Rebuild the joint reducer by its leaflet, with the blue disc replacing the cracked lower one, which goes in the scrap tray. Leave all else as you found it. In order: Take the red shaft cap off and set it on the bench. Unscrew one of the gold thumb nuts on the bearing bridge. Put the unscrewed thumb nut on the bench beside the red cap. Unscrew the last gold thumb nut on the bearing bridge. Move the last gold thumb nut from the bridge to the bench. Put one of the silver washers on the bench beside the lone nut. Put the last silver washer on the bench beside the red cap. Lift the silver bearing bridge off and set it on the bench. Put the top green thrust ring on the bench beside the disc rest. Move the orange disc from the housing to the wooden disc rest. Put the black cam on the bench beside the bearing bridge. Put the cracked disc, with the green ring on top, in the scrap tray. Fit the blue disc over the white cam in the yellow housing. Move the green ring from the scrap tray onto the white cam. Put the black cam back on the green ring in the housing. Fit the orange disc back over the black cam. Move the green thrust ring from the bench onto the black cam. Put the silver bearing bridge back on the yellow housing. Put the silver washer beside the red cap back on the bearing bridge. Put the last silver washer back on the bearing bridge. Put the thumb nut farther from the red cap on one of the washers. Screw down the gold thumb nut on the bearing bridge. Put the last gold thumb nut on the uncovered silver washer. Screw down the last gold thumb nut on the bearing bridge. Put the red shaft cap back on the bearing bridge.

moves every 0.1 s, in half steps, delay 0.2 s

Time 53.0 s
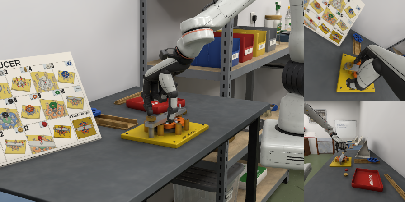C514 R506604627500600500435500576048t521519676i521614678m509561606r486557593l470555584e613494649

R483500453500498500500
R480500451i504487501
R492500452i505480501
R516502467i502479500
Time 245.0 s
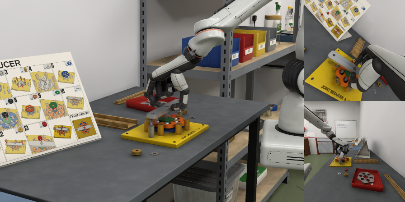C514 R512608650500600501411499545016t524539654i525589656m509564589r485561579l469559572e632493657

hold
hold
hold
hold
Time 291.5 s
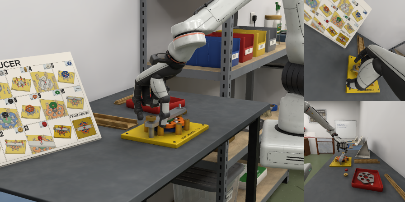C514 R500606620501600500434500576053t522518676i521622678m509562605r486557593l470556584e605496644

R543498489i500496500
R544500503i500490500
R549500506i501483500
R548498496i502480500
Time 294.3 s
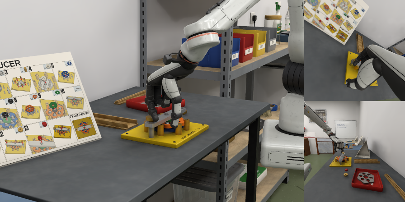C514 R507605615501600500434500575041t522518676i522600676m509562605r486557593l470556584e610494645

Ri498523501
Ri498524501
Ri497525500
R499500510t500502499i497514496
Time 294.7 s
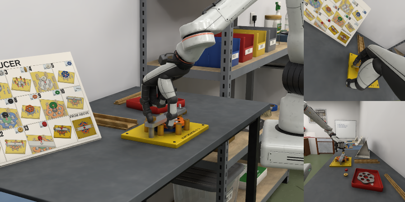C514 R505605614500600500434500575044t522518676i523604678m509562605r486557593l470556584e608495644

R483500511t500507493i498500486
R465498513t501512484i500492480
R473482508t501509482i502489485
R492466505t500502491i501496493
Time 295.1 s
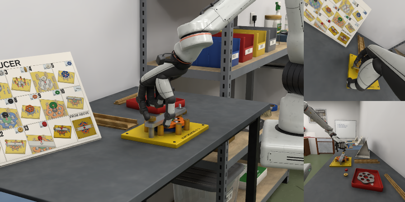C514 R502605616500600500434500575039t522524672i522607668m509562605r486557593l470556584e607495644

R508464523500506502500t500504494i500497499
R517476547500512502500i500497500
R525488570500516500500
R530494586500520500500t501502499
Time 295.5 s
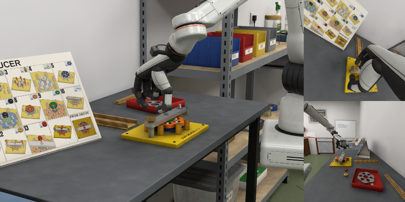C514 R501600619500600500436500577026t523533657i523598657m509562605r486557593l470556584e607495645

R533498598500522500500
R533498600502522500500t501502500
R534498602502522500500
R533498598502522500500
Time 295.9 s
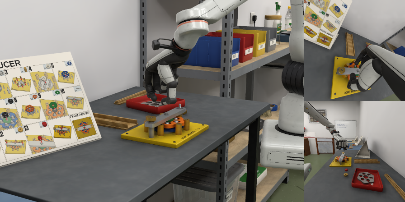C514 R507599638500600499448501586022t524535655i524596657m509562605r486557593l470556584e615493650

R533500598502522500500
R533500598504522498500
R534498602504524498500
R533500600504524500500
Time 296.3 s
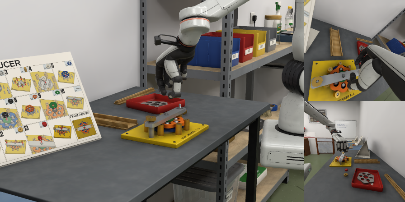C514 R514598659499600499463501593021t524536655i524596657m509562605r486557593l470556584e623493655

R533502598502524500500
R535508600502526500500
R531518596504522500500
R531532592504518500500
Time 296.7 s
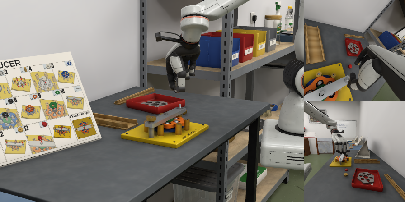C514 R522599680500600498480502598021t524536655i524596657m509562605r486557593l470556584e628493656

R531544590504518498500
R528548584504518500500
R525548572504518500500
R520544557504514500500
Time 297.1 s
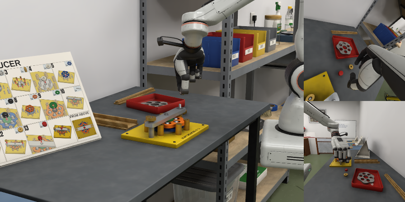C514 R528606700500600498494502600021t524537655i524596657m509562605r486557593l470556584e626493655

R513542535504508500500
R505538514
R502526504
hold
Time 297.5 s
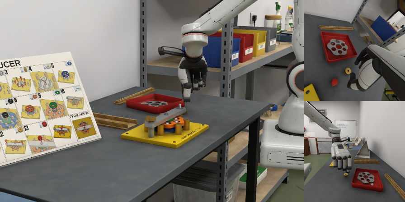C514 R532616711500600499502501600021t524537655i524596657m509562605r486557593l470556584e619493657

hold
hold
hold
hold
hold
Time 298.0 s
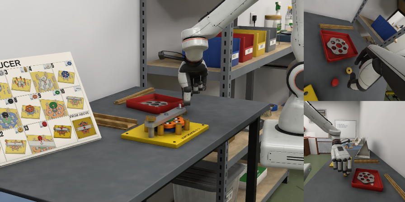C514 R532618711500600500502500600021t524537655i524596657m509562605r486557593l470556584e617493657

R496514498
R494528496
R494538496
R496538498
R498530500
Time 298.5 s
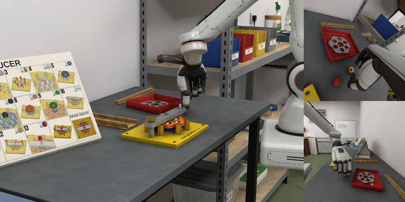C514 R531622710500600500503500600021t524537655i524596657m509562605r486557593l470556584e614493658

R502520500
R502510500
hold
hold
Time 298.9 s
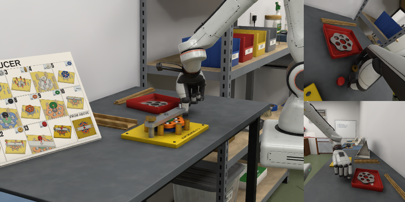C514 R530628710500600500502500600021t524537655i524596656m509562605r486557593l470556584e609494659

Rt500505500i500496501
hold
Ri500495501
Rt500502499i500495500
Ri500495500
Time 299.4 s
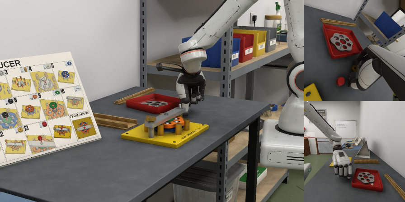C514 R530628710500600500502500600016t524540655i524593656m509562605r486557593l470556584e609494659

Rt500502500i500500501
Rt500500499i500499500
Rt501503498i501496498m500500496r500501497l501500497
Rt501506497i501494497r500500496l501501496
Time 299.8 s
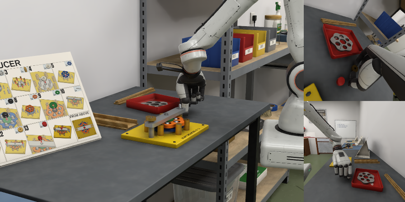C514 R530628710500600500502500600013t524542655i525589656m509562605r486557593l470556584e609494659

Ri501494498m500500495r500500496
Rt501507499i501494499m500500495r500500496l501501496
Rr500500496
Ri501494499m500500496r500501496l500501497
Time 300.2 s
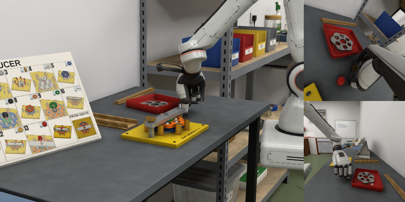C514 R530629710500600500502500600011t525542653i525588655m509562600r486557590l470556581e608494659

Rm500500496r500501496l500501497
hold
R502490500m500500496r499501496l500501497
R502472498
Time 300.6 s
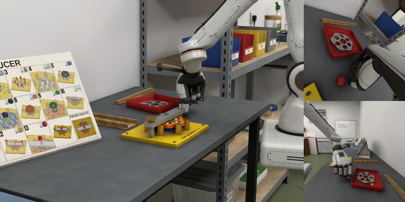C514 R530628710500600500502500600011t525543654i525588656m509562594r486558584l470558576e609494659

R499450488500498500500i501493497m500501497r499502497l500501498
R496434470500492500500
R492430450500486500500m500502499r500502499
R491432434500482500500
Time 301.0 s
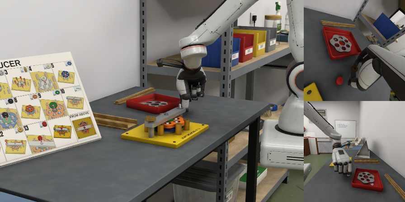C514 R530623709500600500502500600011t525543655i525588656m509562590r486559581l469559573e613493658

R488438423498478498500
R488450415498474498500
R485464411498472498500
R487476409496474500500
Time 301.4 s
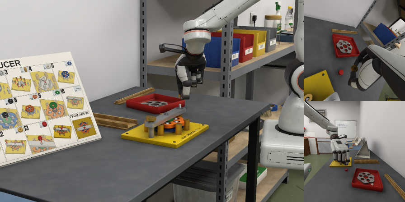C514 R528608696500600501489499599012t525543655i525588656m509564589r486560580l469559573e626493655

R488486419496476500500
R491496434496480498500
R495508456496486498500
R497524480
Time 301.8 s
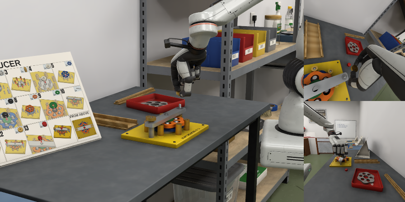C514 R525602677500600502471498596012t525543655i525588656m509564589r486560580l469559573e632493656

R500526494
hold
hold
hold
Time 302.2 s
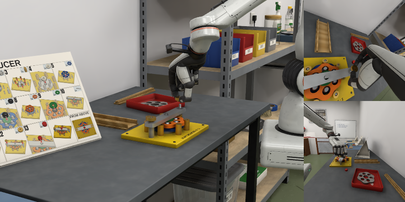C514 R524606671501600500465500594012t525543655i525588656m509564589r486560580l469559573e630493656

Rt501510496i502490495
Rt501511496i502489495
Rt501512495i502488495
Rt501512496
